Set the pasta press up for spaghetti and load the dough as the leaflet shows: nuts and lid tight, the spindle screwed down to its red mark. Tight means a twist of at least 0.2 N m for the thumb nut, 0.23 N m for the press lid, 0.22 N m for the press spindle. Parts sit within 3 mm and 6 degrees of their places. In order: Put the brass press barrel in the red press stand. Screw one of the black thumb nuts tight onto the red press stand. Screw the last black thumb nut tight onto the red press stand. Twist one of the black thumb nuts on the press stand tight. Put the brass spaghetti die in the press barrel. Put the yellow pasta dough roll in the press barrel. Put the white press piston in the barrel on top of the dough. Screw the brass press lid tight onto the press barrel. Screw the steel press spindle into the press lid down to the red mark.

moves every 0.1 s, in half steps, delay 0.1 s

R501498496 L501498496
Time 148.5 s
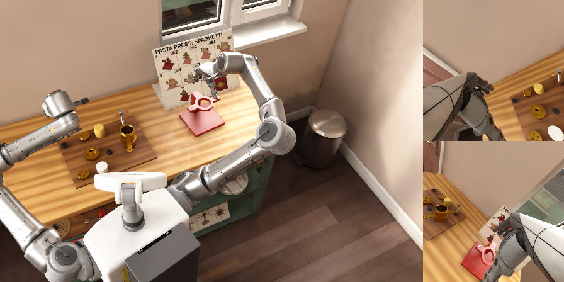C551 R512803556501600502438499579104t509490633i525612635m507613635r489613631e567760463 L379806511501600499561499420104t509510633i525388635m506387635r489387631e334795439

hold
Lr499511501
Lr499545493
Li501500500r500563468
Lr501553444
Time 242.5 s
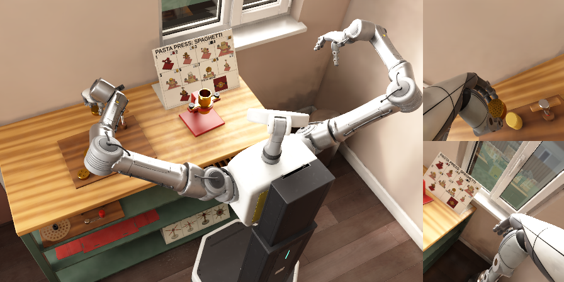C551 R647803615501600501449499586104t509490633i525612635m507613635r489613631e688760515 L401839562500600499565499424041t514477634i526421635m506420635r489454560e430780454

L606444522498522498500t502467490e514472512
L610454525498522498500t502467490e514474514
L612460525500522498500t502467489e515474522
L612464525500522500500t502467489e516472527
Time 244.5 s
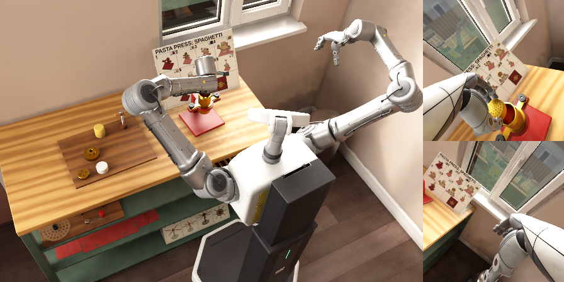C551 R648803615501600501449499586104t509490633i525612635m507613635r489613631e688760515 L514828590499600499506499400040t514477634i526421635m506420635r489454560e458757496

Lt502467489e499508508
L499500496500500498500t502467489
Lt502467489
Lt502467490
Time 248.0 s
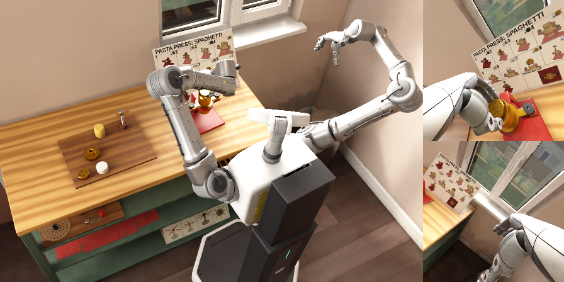C551 R647803615501600501449499586104t509490633i525612635m507613635r489613631e688759515 L514836589501600500574499433042t514478634i527421636m507419636r489454560e477752510

Lt500499499i499500500
Lt500503500i500497500m500497500
L499500496t499507500i500493500m499493500r500501503
Lt499509500i499490500m499488500r500502506
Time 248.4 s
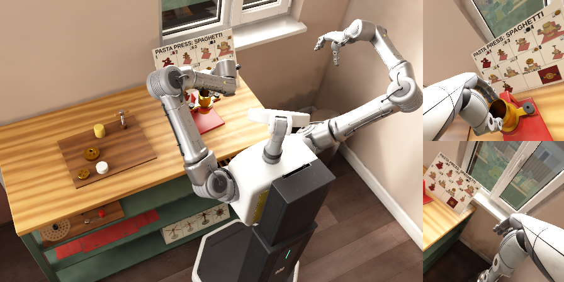C551 R647803615501600501449499586104t509490633i525612635m507613635r489613631e688759515 L514836589501600499574499432042t514478634i527420636m508419635r489454560e477752510

Li499493500m499487500r500503507
Li499497500m499494500r500502507
Lm500502500
Lm500505500r500500503
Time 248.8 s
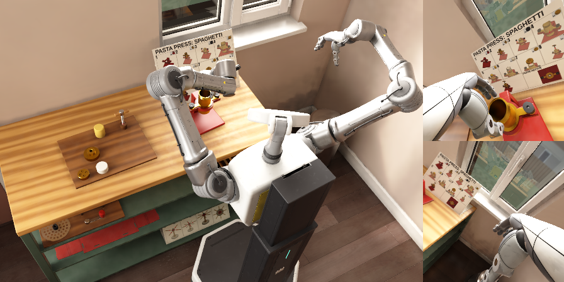C551 R647803615501600501449499586104t509490633i525612635m507613635r489613631e688759515 L514836589501600499574499432062t513487634i526411636m507406635r489457568e477752510

hold
hold
L498496498t499504500i500496500m500497500
L498490498
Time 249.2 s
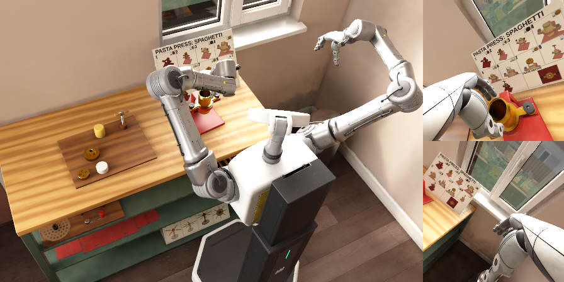C551 R647803615501600501449499586104t509490633i525612635m507613635r489613631e688759515 L514836589501600499574499432060t512487634i525411636m507411635r489457571e477752510

L489480494m500497500
L475474492
L444480485
L412492479e444506455
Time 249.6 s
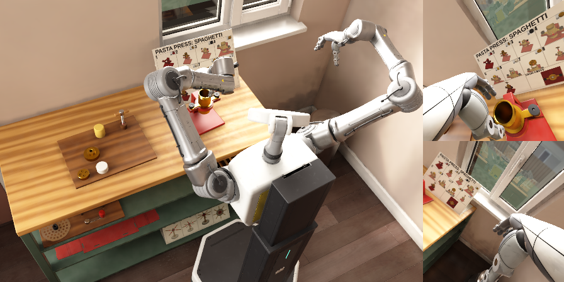C551 R648803615501600501449499586104t509490633i525612635m507613635r489613631e688759515 L508832588501600499574499432067t512491634i525407636m507408635r489457571e472751506

L389504471e429514445
L381510470e424522440
L379516470e426530440
L379518470500502500500e430534439
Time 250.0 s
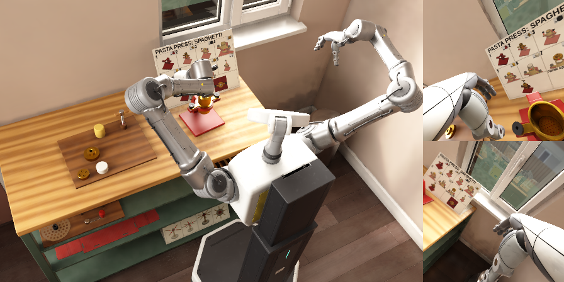C551 R647803615501600501449499586104t509490633i525612635m507613635r489613631e688760515 L487833583501600499574499432067t512491634i525407636m507408635r489457571e461754496

L379518470e435536438
L377520469e441538438
L379522470e446540439
L379524470e452540442
